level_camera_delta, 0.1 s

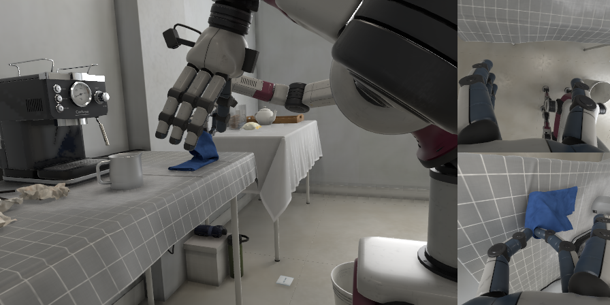R -79 109 1150, -19 86 -47, -33 -50 -80, 2, tips 0 -11 145, 23 96 135, 0 9 146, -23 96 134. L -43 38 500, -32 94 14, 39 0 92, 126, tips 0 76 145, 23 -74 147, 0 -74 147, -23 -74 147. Camera 948, -1 16 99, 100 5 0

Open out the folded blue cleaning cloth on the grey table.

R508527518493500502498t500502499i500502499m500498500r500501499 L500500500500500500500
